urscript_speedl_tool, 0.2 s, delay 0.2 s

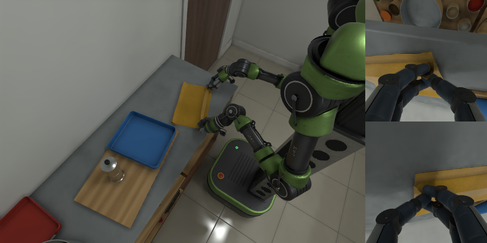R 197 947 828, -62 77 -15, 0 -19 -98, 0, tips 0 -1 144, 12 4 147, -12 -1 146. L 135 948 559, -38 81 45, -60 16 -78, 0, tips 0 2 144, 12 -3 147, -12 1 146. Base. Camera 978, 3 85 52, 100 -4 0

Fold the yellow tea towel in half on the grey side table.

speedl(in_tool([-0.020, -0.012, -0.004, 0.00, 0.00, 0.00]), a=5) # right
rq_move(254) # right
set_thumb([0.000, 0.000, 0.000]) # right
set_index([0.000, 0.000, 0.000]) # right
set_middle([0.000, 0.000, 0.000]) # right
speedl(in_tool([-0.019, 0.011, -0.008, 0.00, 0.00, 0.00]), a=5) # left
rq_move(255) # left
set_thumb([0.000, 0.000, 0.000]) # left
set_index([0.000, 0.000, 0.000]) # left
set_middle([0.000, 0.000, 0.000]) # left
set_base([0.000, 0.000, 0.00])
